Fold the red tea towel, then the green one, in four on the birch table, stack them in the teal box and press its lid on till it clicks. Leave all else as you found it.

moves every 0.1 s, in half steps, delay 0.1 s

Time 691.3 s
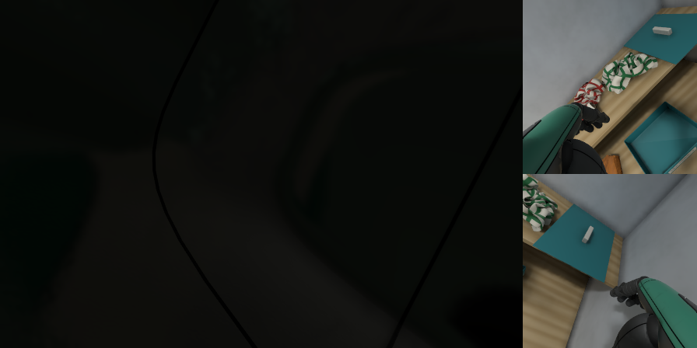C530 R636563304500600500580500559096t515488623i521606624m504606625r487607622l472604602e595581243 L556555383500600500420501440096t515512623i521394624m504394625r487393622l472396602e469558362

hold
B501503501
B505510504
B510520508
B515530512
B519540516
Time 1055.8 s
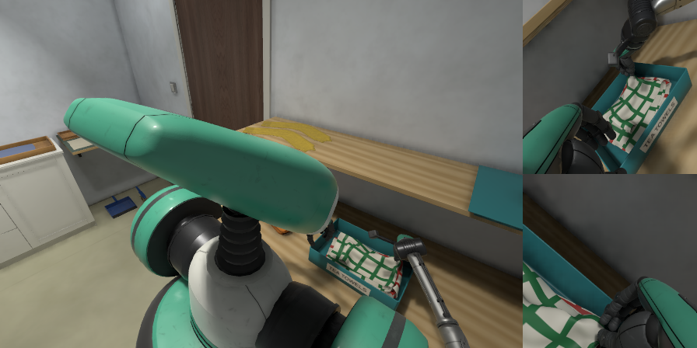C530 R623677397511598515559481578004t515537625i521556625m504556626r488557622l472559609e591636286 L548646391508600503408509461038t515480624i521426625m504427625r488426622l472424609e446619418

R502536500
R500534500
R500530500
R500526500
R500518498
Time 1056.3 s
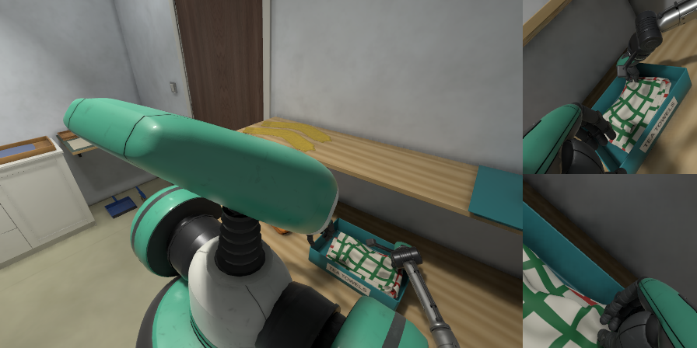C530 R623686397512598515559481578004t515537625i521556625m504556626r488557622l472559609e589639287 L548646391508600503408509461038t515480624i521426625m504427625r488426622l472424609e446619418

R500510498
R500504500
R500502500
Ri500500501
hold
hold
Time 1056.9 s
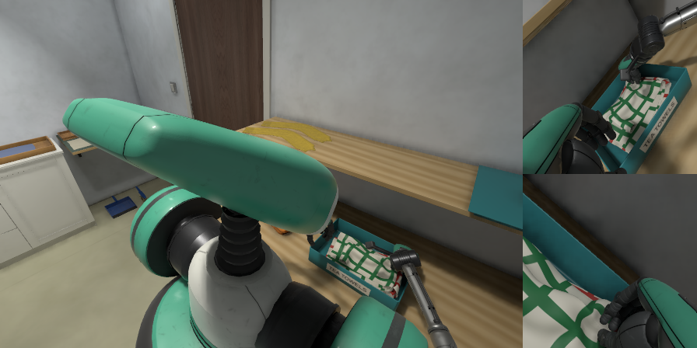C530 R623688397512598515559481578004t515537625i521556626m504556626r488557622l472559609e588640287 L548646391508600503408509461038t515480624i521426625m504427625r488426622l472424609e446619418

Rt500501500
Rt500498500i500502500m500502500r500502500l500502500
Rt500492500i500509500m500508500r500508500l500508500
Rt500485499i500516499m500512500r500508499l501509500
Rt500485499i500516499r500509500l500509500
Rt500489499i500510499r500506500
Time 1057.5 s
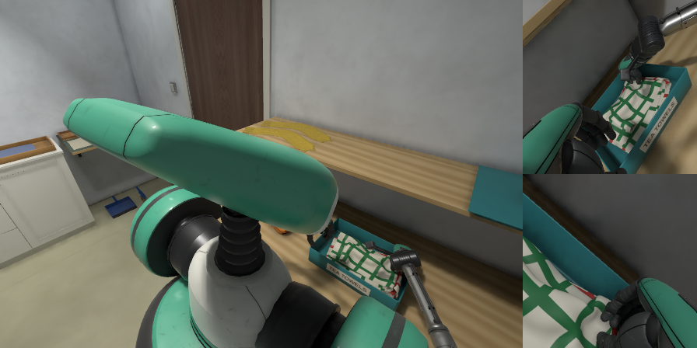C530 R623688397512598515559481578023t515528624i521567625m504565625r488564621l473567609e588640287 L548646391508600503408509461038t515480624i521426625m504427625r488426622l472424609e446619418

Rt500493499i500501500
Rt500499500i500501501m500499500r500499500l500499500
Rt500511499i500497500m500497499r500497500l500497500
R498500498t501522496i500493498m500495498
Rt503530492i499487497m500493498
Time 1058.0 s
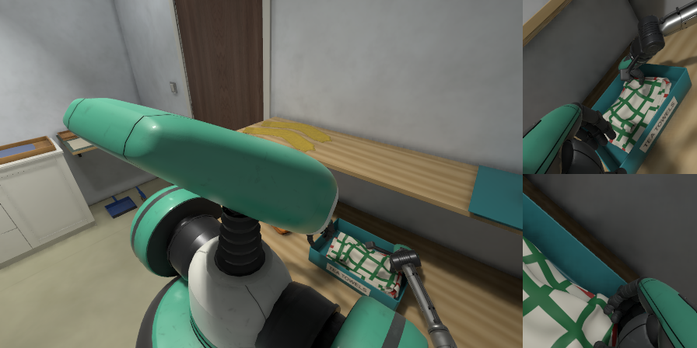C530 R623688397512598515559481578027t515527623i521571625m504566625r488566622l472568609e588640286 L548646391508600503408509461038t515480624i521426625m504427625r488426622l472424609e446619418

R498500498t502520494i500490498r500499500
R498498498t501506499i500496500r500497500l500498500
R498498496t499496503i500500501r500496500l500496500
R496494496t499493504i500501501m500499501r500496500l500495500
R496486496t499492504i500502501r500496500
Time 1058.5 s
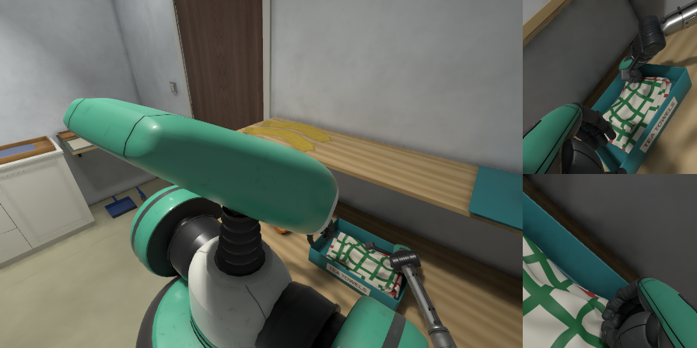C530 R623688396512598515559481578001t517545620i521562624m504560623r488562622l472565609e588640286 L548646391508600503408509461038t515480624i521426625m504427625r488426622l472424609e446619418

R496476494t499493503r500497500l501497500
R494468494t499487503i500502501m500505501r500505500l501505500
R492460492t499486502i500505501m500508501r500509500l500509500
R490454488
R484452480
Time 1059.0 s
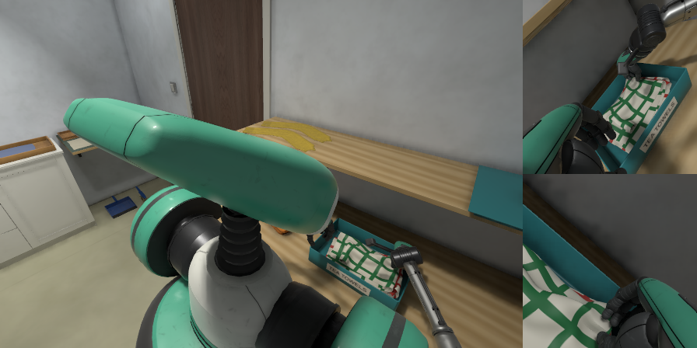C530 R621679394512598515559481578022t515529624i521566625m504566625r488566622l472568609e590638283 L548646391508600503408509461038t515480624i521426625m504427625r488426622l472424609e446619418

R476452472e514486470
R468452462e514484462
R465452456e513486458
R465456456
R468462462
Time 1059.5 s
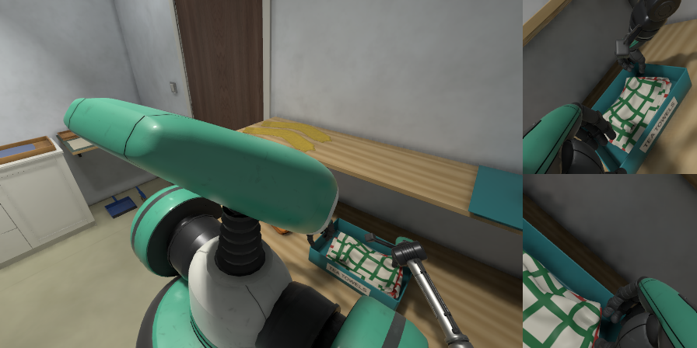C530 R614667385512598516559480578028t515525624i521568626m504568625r488569622l472571609e593635273 L548646391508600503408509461038t515480624i521426625m504427625r488426622l472424609e446619418

R476472472
R484482482
R492490492
hold
hold
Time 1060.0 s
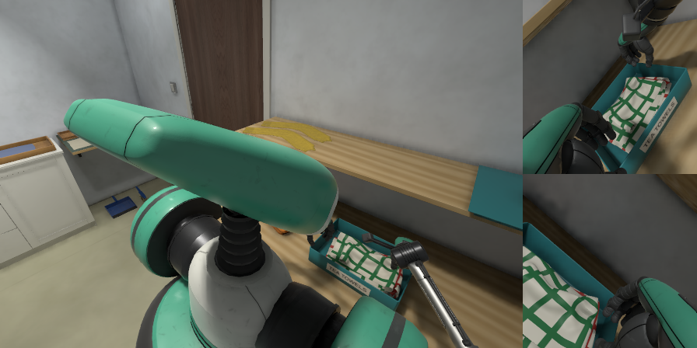C530 R609661380512598515559481578028t515525624i521568626m504568625r488569622l472571609e594633269 L548646391508600503408509461038t515480624i521426625m504427625r488426622l472424609e446619418

R496488498500498500500t500498500i500502500m500503500r500502500l500502500 L488494508500498500500
R490474494498496500500t500492500i500508500m500508500r500508500l500508500 L476490518500496502500
R482454490498494502500t500487500i500513500m500513500r500511500l501512500 L458484533498494502500e450470503
R474438488496490502500t500483500i500516500m500515500r500516500l500516500 L439478545498492504500
R468422484494486502500t500482500i500517500m500517500r500518500l500516498 L423472559498490504500
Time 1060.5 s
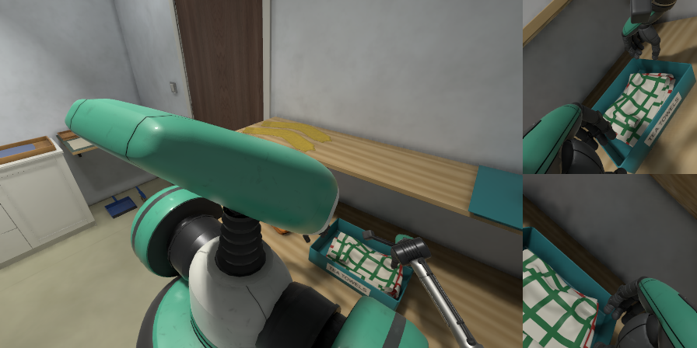C530 R606654378510598515557482580047t515516625i521578626m504578626r488578622l472581609e596631269 L541644396507600503410508458038t515480624i521426625m504427625r488426622l472424609e435614418

R464408482494484504500t500482500i500517500m500518500r500516500l500515496 L413468567496488506500
R462404480494484504500t501485500i500517499m500518500r500517500l501511495 L409466569496488506500
R464402482494486504500t501486498i500513498m500515499r500515500l501508496e520462518 L411468567498488506500
R470400484494488504500l500507497 L421472561498488506500
R478396488494492504500m500504500l499506497 L435476549498490504500
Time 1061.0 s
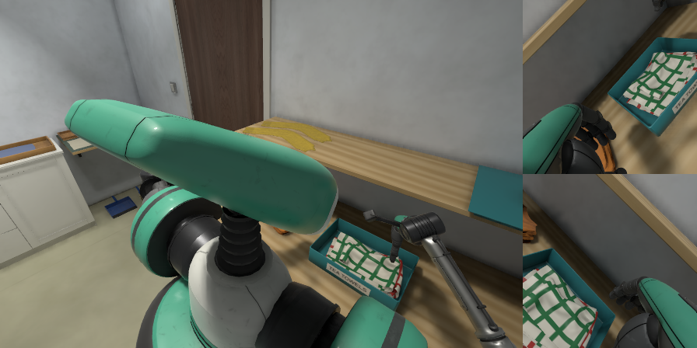C530 R597629373506599511546487588096t515491624i521604625m504604625r488605622l473599605e601621273 L518636414502600501415503448038t515480624i521426625m504427625r488426622l472424609e409597409

R488394494m500501500 L456482535498494502500
R500388500496502502500i500501500 L474490524498496502500
R518388502494506502500 L488494512
R532390506494510502500e513424548
R548398507496512502500e512414530
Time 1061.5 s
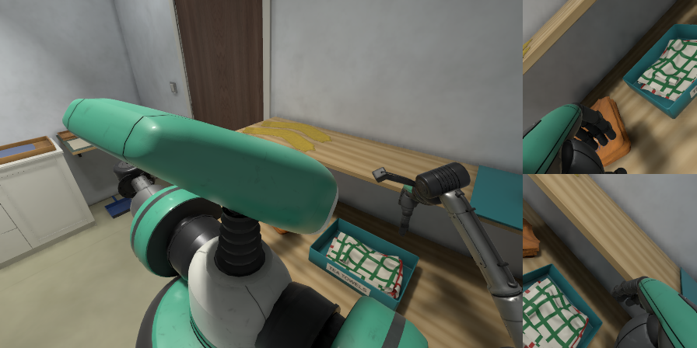C530 R597600372504600507546492588096t516488623i521606624m504607625r488607622l472604602e605607287 L509632421500600500417500444038t515480624i521426625m504427625r488426622l472424609e403591404

R562406505498514502500e510412510 L500500498
R578424503498514502500e504430506
R588442499500512500500
R594466497500510500500
R600488493500508500500
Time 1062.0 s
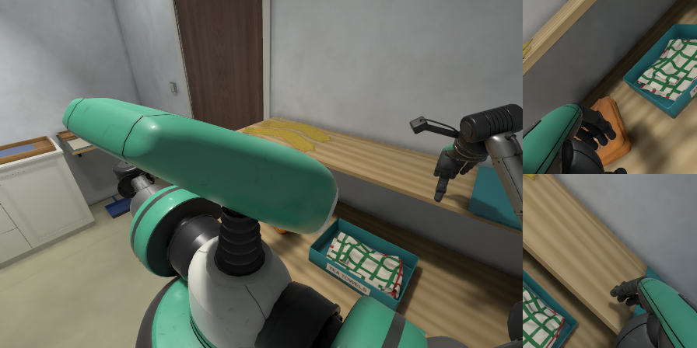C530 R616579373502600504556495583096t516487623i521606624m504607625r488607622l472604602e605590290 L509632421500600500417500444038t515480624i521426625m504427625r488426622l472424609e403591404

R606502489500508500500
R608510487500508498500
R606514487500508498500
R606512487498508500500
R606512489498508500500
